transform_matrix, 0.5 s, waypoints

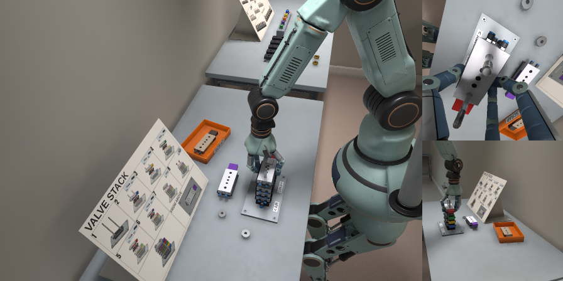R 316 152 120, -1 4 -100, 100 -3 -1, 33, tips 0 -61 145, 6 3 145, -6 3 145. Base. Camera 208 827 887, 27 -68 -68, -95 -31 -6
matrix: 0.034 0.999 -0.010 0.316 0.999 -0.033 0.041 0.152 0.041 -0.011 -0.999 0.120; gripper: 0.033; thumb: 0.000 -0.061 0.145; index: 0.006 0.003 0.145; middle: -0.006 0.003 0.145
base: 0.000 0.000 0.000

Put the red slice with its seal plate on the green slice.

matrix: 0.033 0.999 -0.010 0.316 0.999 -0.033 0.042 0.152 0.042 -0.011 -0.999 0.106; gripper: 0.018; thumb: 0.000 -0.050 0.143; index: 0.004 -0.004 0.139; middle: -0.003 -0.004 0.138
